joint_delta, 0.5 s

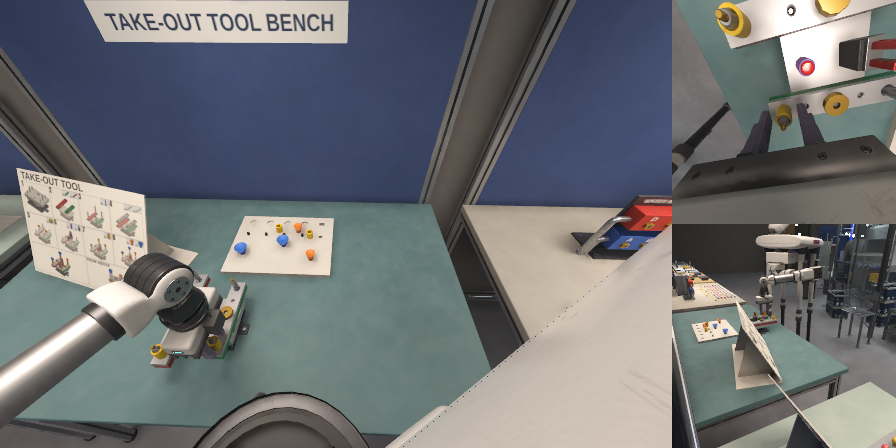R joints -85 99 92 141 86 82 66, 538 79 96, -1 0 -100, 86 -52 -1, 36. Torso joints 683. Base. Camera 241 -40 628, 62 -35 -70, -49 -87 0

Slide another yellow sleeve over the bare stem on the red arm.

R503526431485428527512499 B500500500
